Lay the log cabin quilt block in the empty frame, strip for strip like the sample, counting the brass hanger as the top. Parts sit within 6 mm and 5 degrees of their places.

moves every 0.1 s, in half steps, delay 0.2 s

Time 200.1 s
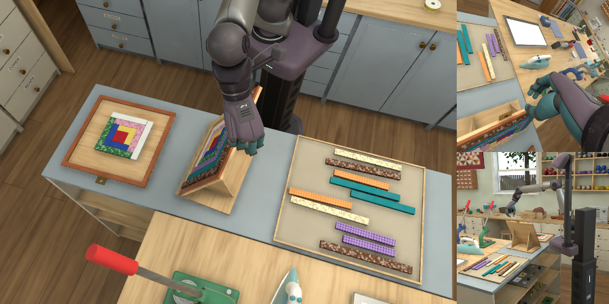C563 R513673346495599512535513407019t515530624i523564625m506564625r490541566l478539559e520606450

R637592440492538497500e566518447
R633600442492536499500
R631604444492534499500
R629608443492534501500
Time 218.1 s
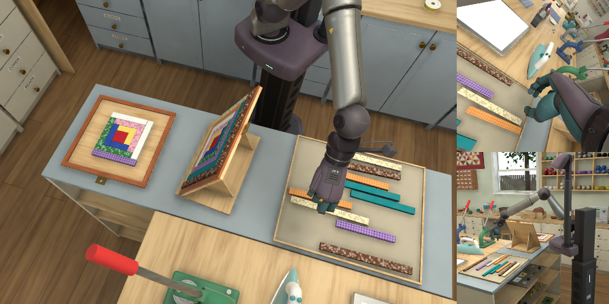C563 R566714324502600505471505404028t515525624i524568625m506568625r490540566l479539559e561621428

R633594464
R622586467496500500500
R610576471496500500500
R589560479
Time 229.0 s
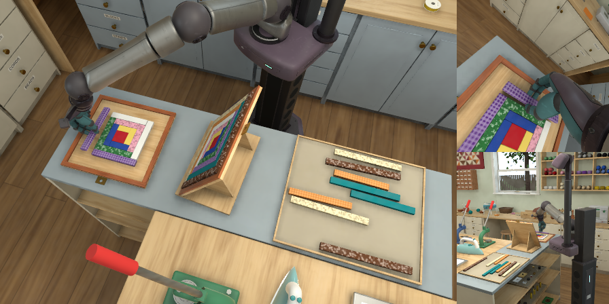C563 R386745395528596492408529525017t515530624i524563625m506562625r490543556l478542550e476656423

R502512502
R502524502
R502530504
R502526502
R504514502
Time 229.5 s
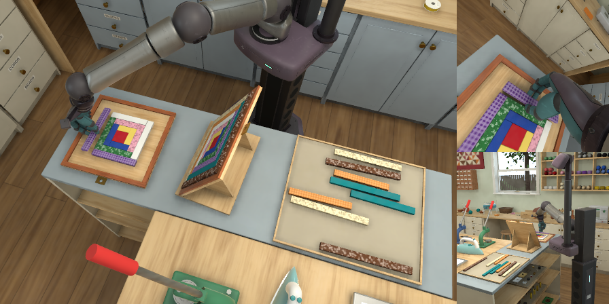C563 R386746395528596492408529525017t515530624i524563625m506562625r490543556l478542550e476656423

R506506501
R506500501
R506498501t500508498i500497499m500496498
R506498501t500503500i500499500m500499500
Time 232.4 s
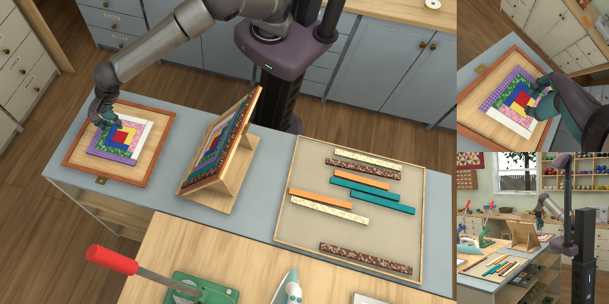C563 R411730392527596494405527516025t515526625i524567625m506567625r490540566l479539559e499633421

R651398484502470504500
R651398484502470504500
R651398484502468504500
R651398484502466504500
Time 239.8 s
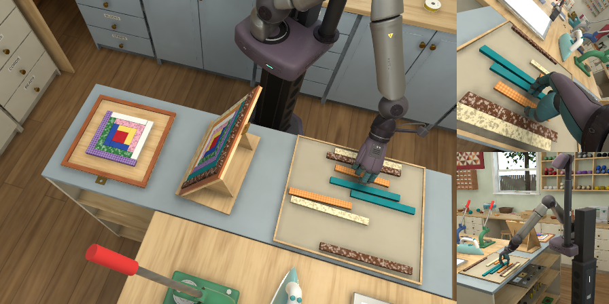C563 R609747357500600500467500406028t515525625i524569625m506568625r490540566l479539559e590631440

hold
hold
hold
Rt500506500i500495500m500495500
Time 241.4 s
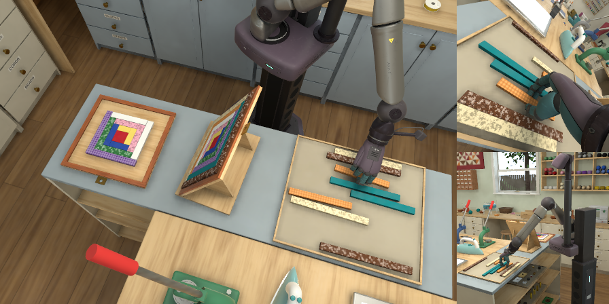C563 R609751357500600500466500406017t515531624i523563625m506563625r490540562l479540555e592633440

R498474502
R500456502r500501497l500501498
R500442502
R500436502
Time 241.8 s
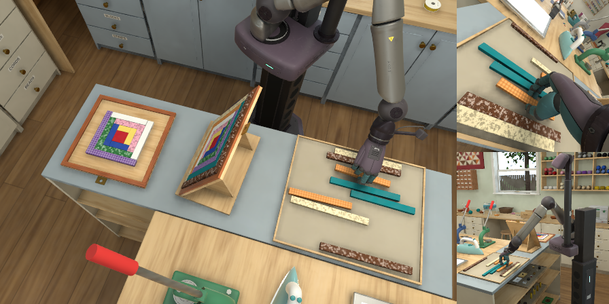C563 R609748357500600500466500406017t515531624i523563625m507563625r490540559l479540553e592632440

R498448502r500501499l500501499
R498466502
hold
Rt500511497r499501499
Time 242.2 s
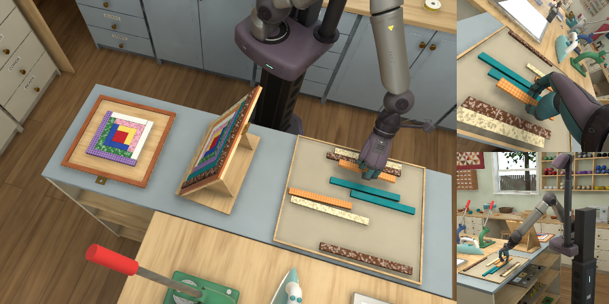C563 R609739357500600500466500406017t515531624i523563625m507563625r490541557l478541551e587627442

hold
hold
R485480504
R471458507
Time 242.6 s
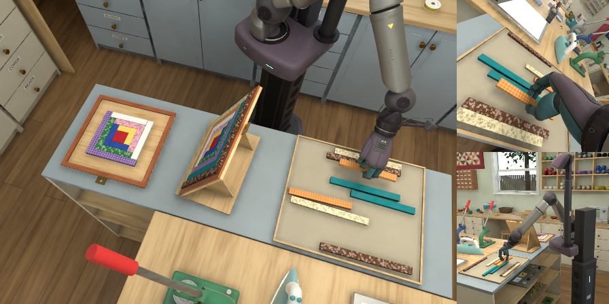C563 R609738357500600500466500406017t515531624i523563625m507563625r490542556l478542551e586626442

R449426509
R430404513502498498500
R414384515504496496500
R402372518507496495500
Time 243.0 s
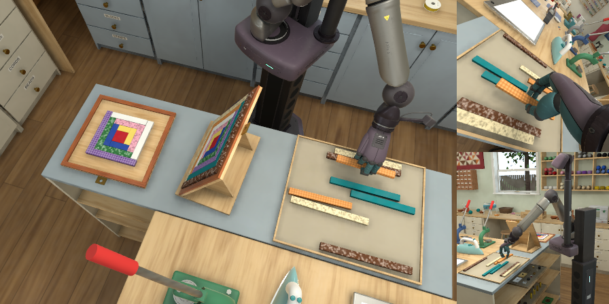C563 R604731358500600500466500406017t515531624i523563625m507563625r490542556l478542551e582622444

R391366521509494495500
R385366522509494493500
R381370524511492493500
R376376527511492491500
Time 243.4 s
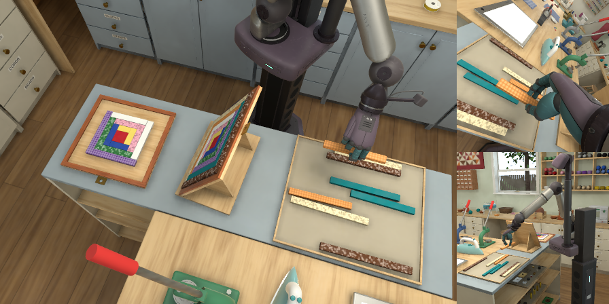C563 R588710361503600503468504405017t515531624i523563625m507563625r490542556l478542551e564609452

R372382529513490491500
R366388530513490491500
R360396531513490491500
R356404533511490493500
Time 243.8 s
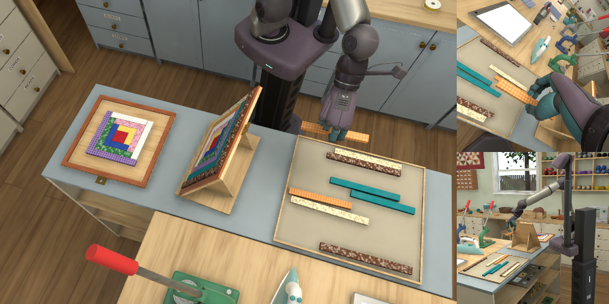C563 R568690365507599510473512405017t515531624i523563625m507563625r490542556l478542551e545602464

R349416536509490493500
R345428540507490495500
R339442543506492497500
R336458547504494498500
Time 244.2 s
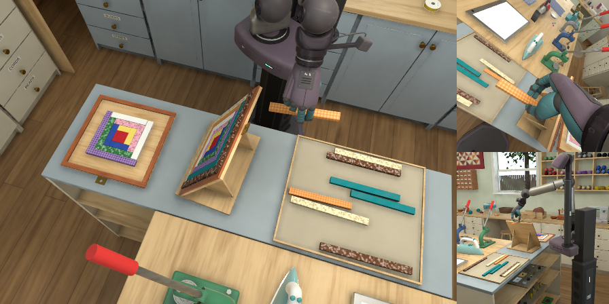C563 R544675370511598516478518404017t515531624i523563625m507563625r490542556l478542551e537600475

R334476551500494498500
R332492552496496500500
R333510555494498501500
R335528557491500505500
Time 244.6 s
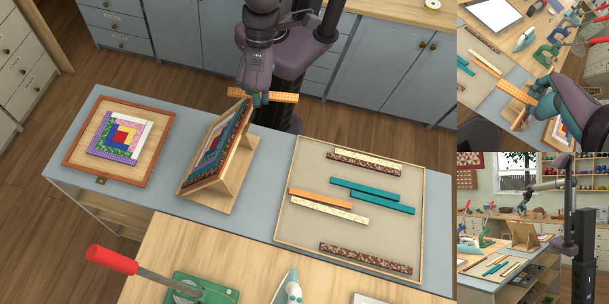C563 R517668378512598518482520404017t514531624i523563625m507563625r490542556l478542551e536600480

R341544558487500507500
R345558558483502508500
R349570558481502508500
R355582559481504510500
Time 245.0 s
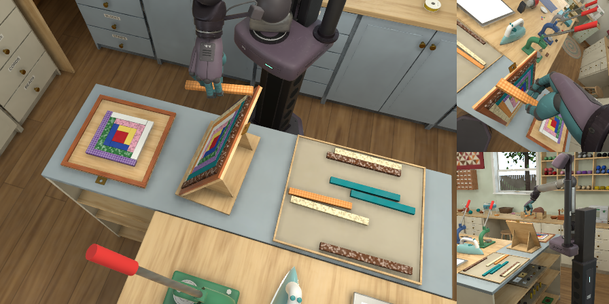C563 R490673386511599513482515403017t514531624i523563625m507563625r490542556l478542551e536600478

R361592560479506512500e472508425
R367600560476506514500
R371606561474508513500
R375612561474508513500
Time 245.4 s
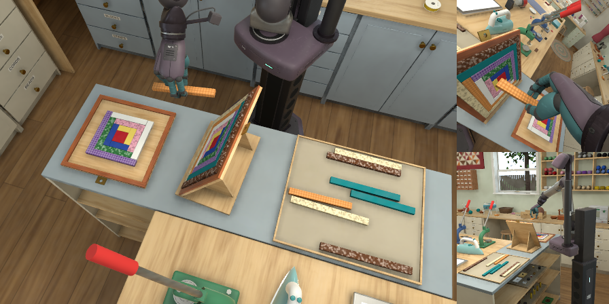C563 R466687394506600501480503402017t514531624i523563625m507563625r490542556l478542551e533600469

R381616560476508514500
R385622558476506514500
R391626559478506514500e362568433
R393628559478506514500e353582444
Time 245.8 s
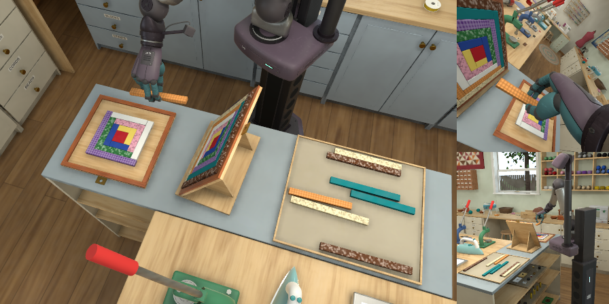C563 R446705403499599488476488404017t514531624i523563625m507563625r490542556l478542551e521604455

R399626558481504512500e354592458
R406622554485504510500e358598473
R419612548489502507500e377596487
R433596541491502505500t502510498i500495499m499494498r500501500e398586495
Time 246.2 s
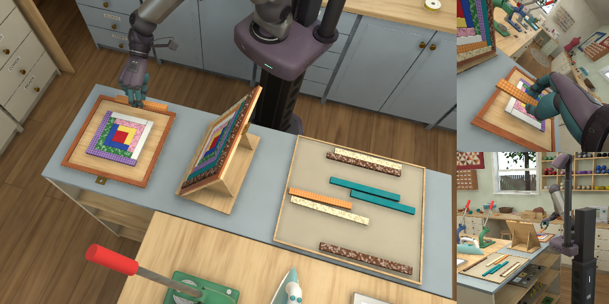C563 R428726412493597477475476406017t514531624i523563625m507563625r490542556l478542551e498617445

R450574533
R467554523
R482532514
Rt500512497i499496499
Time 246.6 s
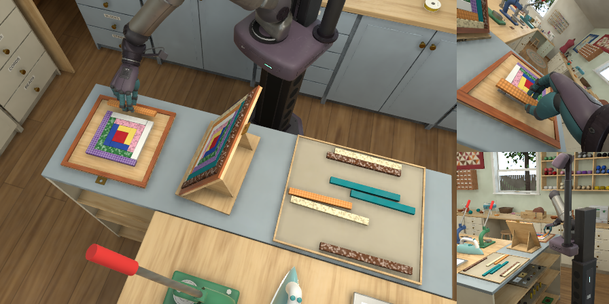C563 R417742418490596473474471408017t515530625i524563625m506562625r490543556l478542551e480631443

hold
hold
hold
hold
hold
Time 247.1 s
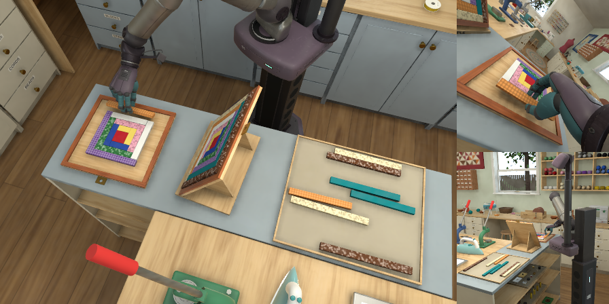C563 R415745419490596473474471408017t515531625i524563625m506562625r490543556l478542551e476635443

R502498500
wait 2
R504510500
R504522500498498500500
R504526502
R502522502
R502512500
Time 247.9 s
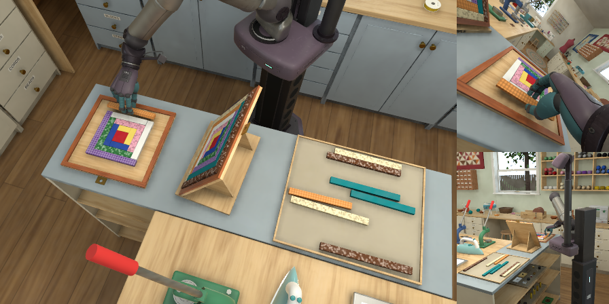C563 R416747419490596472475471408017t515531625i524563625m506562625r490543556l478542551e475636443

R500506496
hold
R499500494t500508498i500497499m500496499
Rt500503499i500499499m500499499
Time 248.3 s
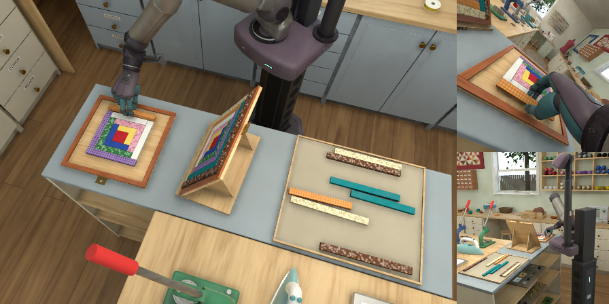C563 R416749419490595472475470408017t515531625i524563625m506562625r490543556l478542551e473638443

Rt500499500i500501500m500501500
R502498500t500497500i500503500m500503500
Rt500496500i500505500m500504500
Ri500503500
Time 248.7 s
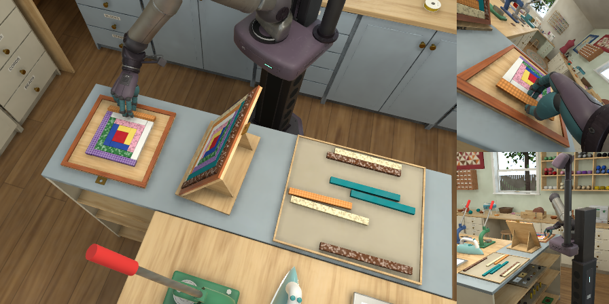C563 R415749418490595472475470408019t515529625i524564625m506563625r490543556l478542551e473638443

Rr500499501l500500501
Rr500498503l501498503
Rr500497504l500499503
Rt500501500r500499506l501498505
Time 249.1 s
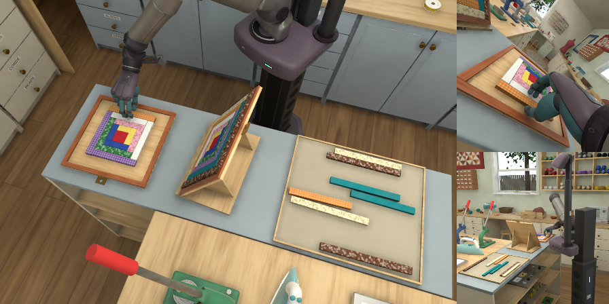C563 R415749418490595472475470408026t515526625i524567625m506567625r490542557l478542552e473638443

hold
Rr500500503l500500503
Rr500500502l500500502
Rr500500502l500500502
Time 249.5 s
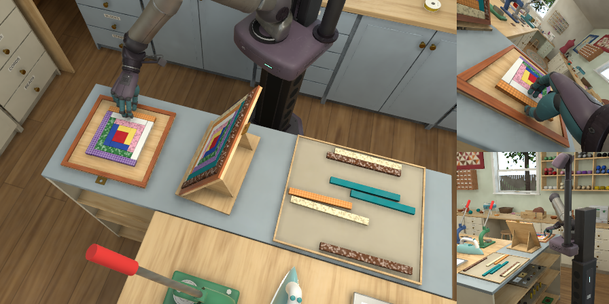C563 R415749418490595472475470408026t515526625i524567625m506567625r490541563l479539557e473638443

Rr500500502
R502492502r500500502
R502482502
R510468497
R527460489502500500500
R551448475
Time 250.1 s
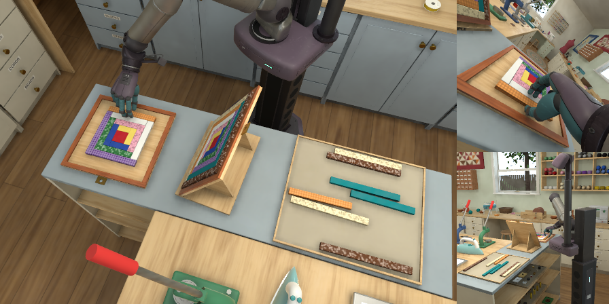C563 R415748418490595472475470408025t515526625i524567625m506567625r490540566l478539559e474637443

R574430464502498498500
R596412452502498496500e601416497
R610398445503496494500
R619390440505494494500
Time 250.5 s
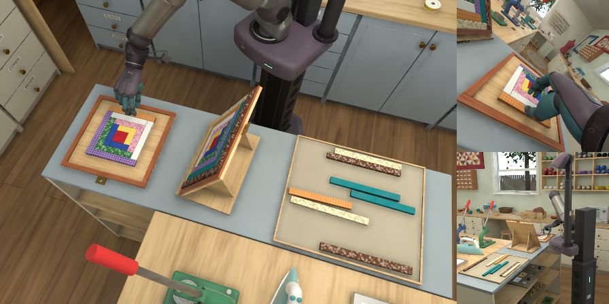C563 R422740415490596473475471408025t515526625i524567625m506567625r490540566l478539559e481629443

R623388439505492492500
R625386439505492490500
R625386439505490490500
R625384439507490491500
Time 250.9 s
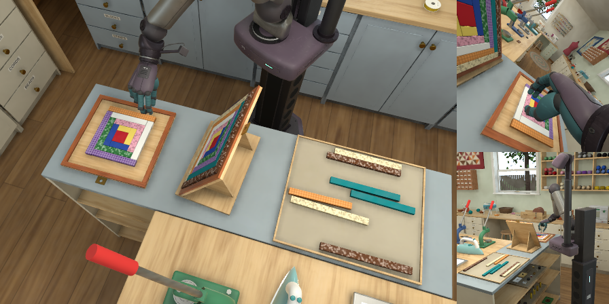C563 R440723405494596474477474406025t515526625i524567625m506567625r490540566l478539559e502613446

R623386439507490491500
R623386439507492491500
R623386439507492491500
R625386439507492491500
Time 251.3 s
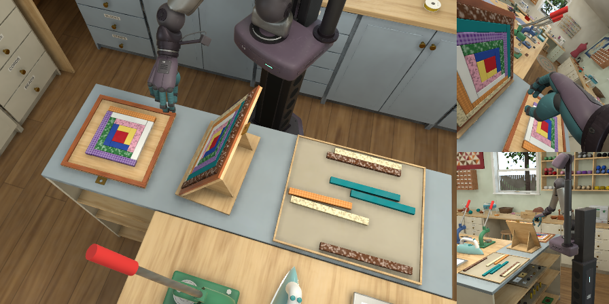C563 R461705395500598478481478404025t515526625i524567625m506567625r490540566l478539559e523603460

R627390439507494493500
R631396438507496493500
R636402436509498495500
R642418435508498497500
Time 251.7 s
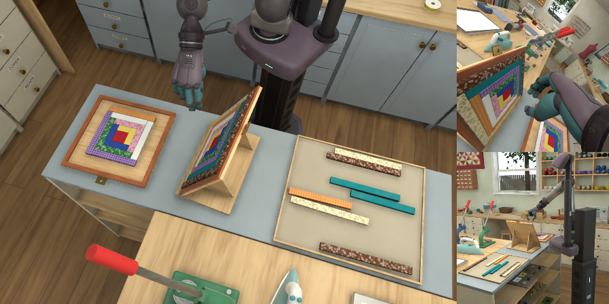C563 R482687384506598482484483403025t515526625i524567625m506567625r490540566l478539559e535600476

R648438431508500499500
R652474430506502499500
R652516430506504501500
R644558435506506501500
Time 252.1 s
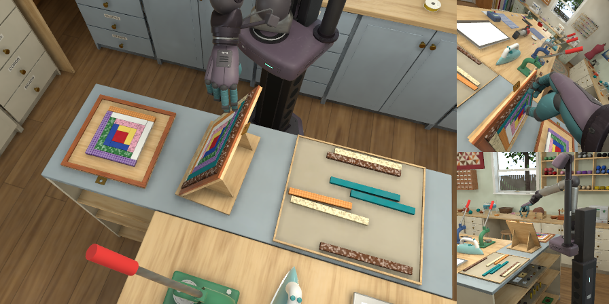C563 R505673373508599487486489402025t515526625i524567625m506567625r490540566l478539559e537600484

R633592440508506503500
R623614445506508503500
R614626448506508505500
R610634451506508505500e545522382
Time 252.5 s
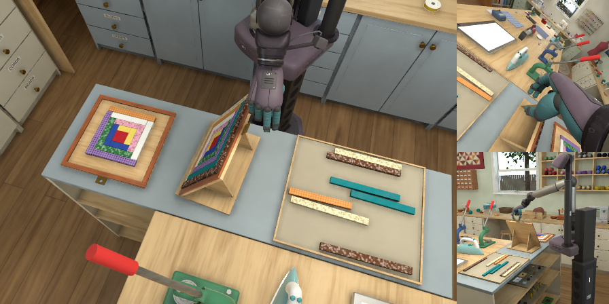C563 R529679362506599492483493402025t515526625i524567625m506567625r490540566l478539559e536600477

R606638453506508505500e573534377
R601640454506508505500
R599640456504508504500
R597638456504506504500
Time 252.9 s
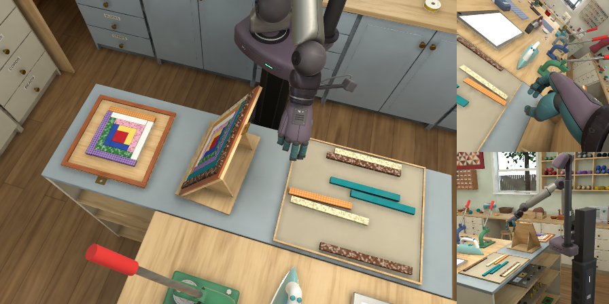C563 R547701353504600496479497402025t515527625i524567625m506567625r490540566l478539559e541603457

R595636456504506504500
R587626459
R578612464
R563590473500502500500
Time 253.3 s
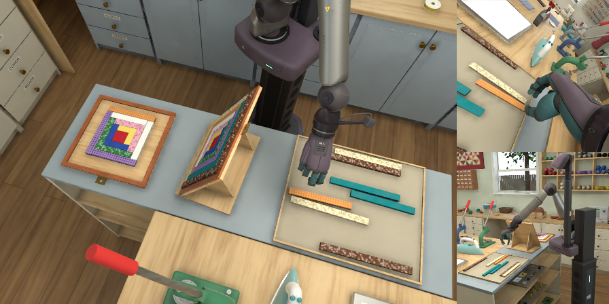C563 R563724345501600499475499403025t515527625i524567625m506567625r490540566l478539559e559613439

R547566479
R532544487
R517522494500500500500
R506508499
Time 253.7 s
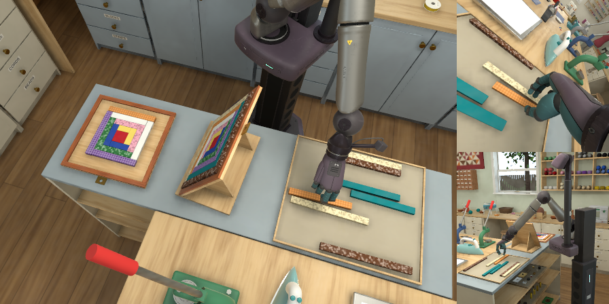C563 R575741340500600500474500403025t515527625i524567625m506567625r490540566l478539559e573626429

hold
hold
hold
hold
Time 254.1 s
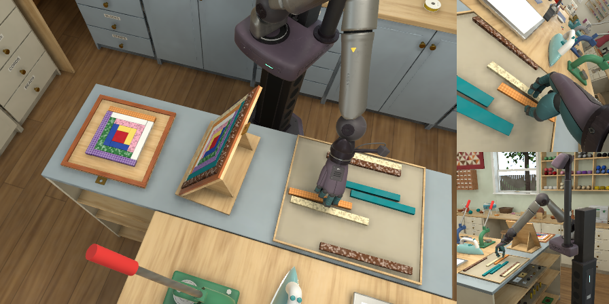C563 R577744339500600500474500403025t515527625i524567625m506567625r490540566l478539559e575628428

hold
R498498504
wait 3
R496512502
R496526502
R496532502
R498528502
